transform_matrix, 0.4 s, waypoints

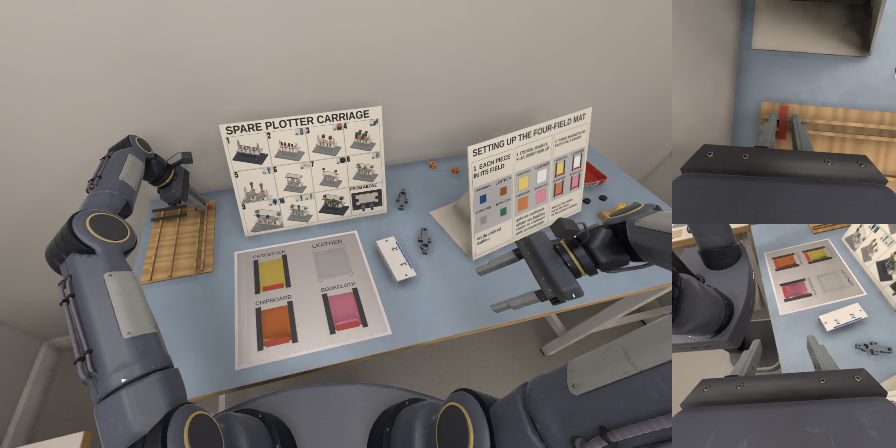R 294 -305 170, -1 73 -68, 100 0 -1, 65. L 676 359 36, 13 -38 -91, -98 -17 -7, 20. Base. Head -3 50. Camera 50 -4 665, 64 -3 -77, -5 -100 0
right matrix: 0.006 1.000 -0.006 0.294 0.681 0.000 0.733 -0.305 0.733 -0.009 -0.681 0.170; gripper: 0.065
left matrix: 0.132 -0.983 0.132 0.676 -0.907 -0.173 -0.385 0.359 0.401 -0.069 -0.914 0.036; gripper: 0.020
base: 0.000 0.000 0.000
head: -0.054 0.871

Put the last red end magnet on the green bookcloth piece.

right matrix: 0.006 1.000 -0.006 0.294 0.680 0.000 0.733 -0.305 0.733 -0.009 -0.680 0.170
left matrix: 0.129 -0.982 0.136 0.675 -0.898 -0.174 -0.405 0.360 0.421 -0.070 -0.904 0.027
